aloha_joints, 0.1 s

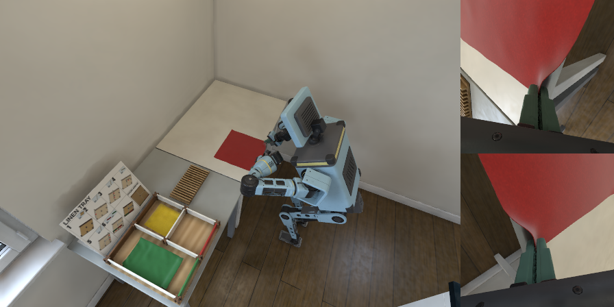R joints 121 36 -94 139 46 -103 10, 458 -141 820, 62 -11 -77, 78 3 62, 2. L joints 128 32 -101 139 -129 103 20, 448 139 820, 61 16 -78, -78 -3 -62, 2. Torso joints 281. Base. Camera 183 1139 2191, 26 -59 -77, -89 -45 4
[2.232, 0.567, -1.762, 2.432, -2.251, 1.789, 0.356, 0.02, 2.105, 0.628, -1.640, 2.426, 0.809, -1.805, 0.176, 0.02, 0.281, 0.000, 0.000, 0.000]

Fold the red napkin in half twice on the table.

[2.252, 0.578, -1.733, 2.411, -2.202, 1.776, 0.318, 0.00, 2.123, 0.631, -1.610, 2.401, 0.859, -1.794, 0.145, 0.00, 0.281, 0.000, 0.000, 0.000]
